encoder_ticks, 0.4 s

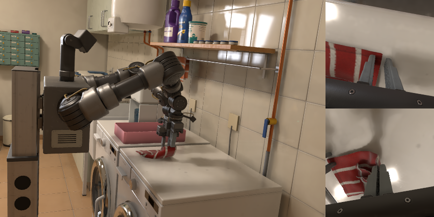R joints 122 9 -125 97 -53 29 0, 535 -83 938, 0 7 -100, -3 -100 -7, 2. L joints 110 1 -124 81 -60 29 78, 562 65 865, -6 0 -100, 100 -3 -6, 20. Torso joints 637. Base. Camera -46 -1429 1375, 35 92 -18, 94 -34 8
3438,2146,630,3147,1447,2373,2052,2,3302,2060,634,2966,1362,2375,2937,20,637,0,0,2048

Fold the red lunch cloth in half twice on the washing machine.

3439,2146,630,3147,1447,2374,2052,3,3307,2069,641,2994,1366,2359,2955,12,636,0,0,2048
